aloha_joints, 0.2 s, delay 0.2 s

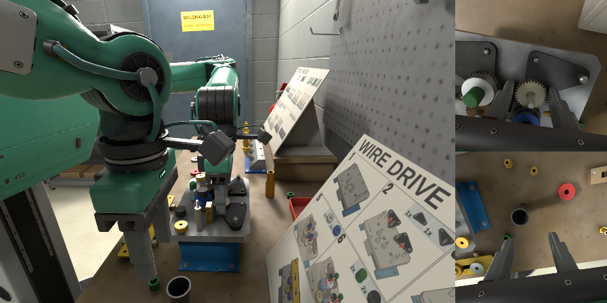R joints 123 39 -125 112 110 -70 50, 534 -188 162, 0 0 -100, 21 -98 0, 48. L joints 93 23 -97 101 -88 84 -91, 550 36 96, 0 0 -100, 20 -98 0, 48. Torso joints 569. Base. Camera 693 -382 379, -27 90 -36, 96 27 -4
[1.621, 0.406, -1.690, 1.756, -1.544, 1.467, -1.591, 0.43, 2.141, 0.675, -2.175, 1.950, 1.913, -1.220, 0.872, 0.44, 0.569, 0.000, 0.000, 0.000]

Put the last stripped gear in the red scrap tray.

[1.641, 0.407, -1.676, 1.760, -1.524, 1.486, -1.589, 0.43, 2.142, 0.675, -2.175, 1.951, 1.913, -1.220, 0.873, 0.44, 0.569, 0.000, 0.000, 0.000]
